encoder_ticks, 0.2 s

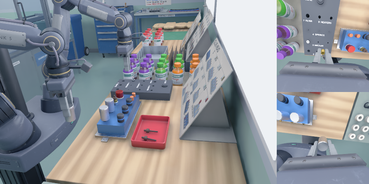R joints 31 3 54 114 -21 74 -162, 332 -170 122, 0 0 -100, 22 -97 0, 33. L joints -5 9 -4 102 -20 70 8, 406 270 104, 0 0 -100, 0 -100 0, 13. Torso joints 456. Base. Camera 720 -724 475, -23 87 -44, 97 23 -7
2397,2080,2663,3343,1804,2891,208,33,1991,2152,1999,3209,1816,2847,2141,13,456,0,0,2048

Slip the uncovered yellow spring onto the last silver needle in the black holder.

2397,2081,2663,3342,1803,2892,208,0,2051,2153,1964,3188,1819,2833,2046,10,456,0,0,2048
